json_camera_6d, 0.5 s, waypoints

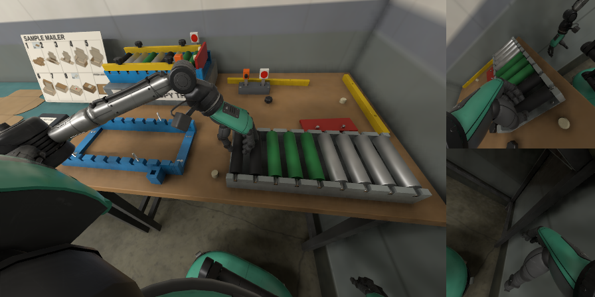R 370 437 443, 7 63 78, 40 -73 55, 96, tips 15 -12 123, 21 106 124, 4 106 125, -13 107 122, -28 104 102. L 39 0 438, 7 63 78, -99 -6 14, 22, tips 15 -30 124, 21 -67 125, 4 -67 125, -12 -66 122, -27 -65 109. Base. Head 24 42. Camera 1246, -7 -63 -78
{"right": {"position": [0.370, 0.437, 0.443], "rotation": [-0.914, -0.272, 0.302, 0.400, -0.730, 0.554], "gripper": 0.096, "thumb": [0.015, -0.012, 0.123], "index": [0.021, 0.106, 0.124], "middle": [0.004, 0.106, 0.125], "ring": [-0.013, 0.107, 0.122], "little": [-0.028, 0.104, 0.102]}, "left": {"position": [0.039, 0.000, 0.438], "rotation": [-0.133, 0.778, -0.615, -0.989, -0.059, 0.139], "gripper": 0.022, "thumb": [0.015, -0.030, 0.124], "index": [0.021, -0.067, 0.125], "middle": [0.004, -0.067, 0.125], "ring": [-0.012, -0.066, 0.122], "little": [-0.027, -0.065, 0.109]}, "base": [0.000, 0.000, 0.000], "head": [0.419, 0.732]}

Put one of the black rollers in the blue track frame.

{"right": {"position": [0.371, 0.437, 0.443], "rotation": [-0.914, -0.272, 0.302, 0.400, -0.729, 0.555], "gripper": 0.096, "thumb": [0.015, -0.012, 0.123], "index": [0.021, 0.106, 0.124], "middle": [0.004, 0.106, 0.125], "ring": [-0.013, 0.107, 0.122], "little": [-0.028, 0.104, 0.102]}, "left": {"position": [0.038, -0.008, 0.428], "rotation": [-0.129, 0.776, -0.618, -0.989, -0.057, 0.134], "gripper": 0.007, "thumb": [0.018, -0.059, 0.112], "index": [0.021, -0.051, 0.120], "middle": [0.004, -0.057, 0.122], "ring": [-0.012, -0.062, 0.120], "little": [-0.027, -0.065, 0.109]}, "base": [0.000, 0.000, 0.000], "head": [0.417, 0.731]}
